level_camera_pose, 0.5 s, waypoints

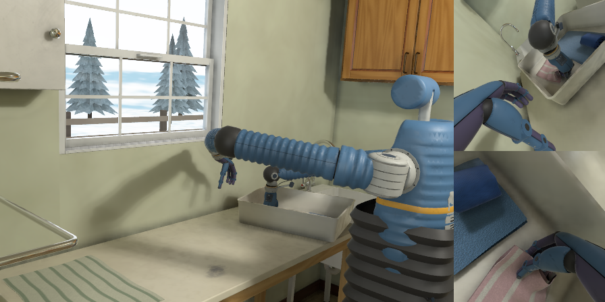R 289 676 2160, 30 79 54, -35 62 -70, 4, tips 15 32 144, 23 52 141, 5 50 141, -11 62 138. L 21 497 2072, 0 100 0, -54 0 -84, 91, tips 15 12 144, 23 -94 142, 6 -94 142, -11 -95 137. Camera 703, 1 16 99, 100 -5 0
R572669790530579554465562430004t500500500i500500500m500500500r500500500 L505624768500600500446500416091t500500500i500500500m500500500r500500500

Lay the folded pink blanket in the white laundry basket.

R573668791529579554463562430042t500481500i500518501m501526501r501507500 L505624768500600500446500416090m500499500r500501500
